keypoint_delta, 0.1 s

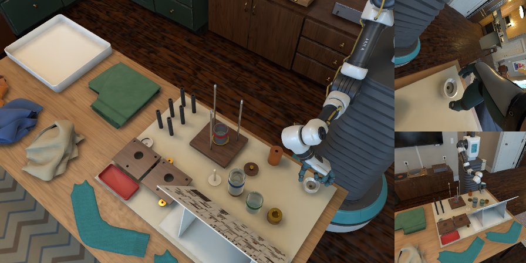R 389 1135 551, -5 94 -32, 99 0 -15, 75, tips 15 2 125, 24 92 126, 6 92 126, -10 40 66, -22 39 60. Base. Camera 1199, -3 83 56, 100 3 0

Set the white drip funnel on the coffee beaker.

R501513501496499500505499499t500500500i500500500m500499500r499500500l500499500 B500500500
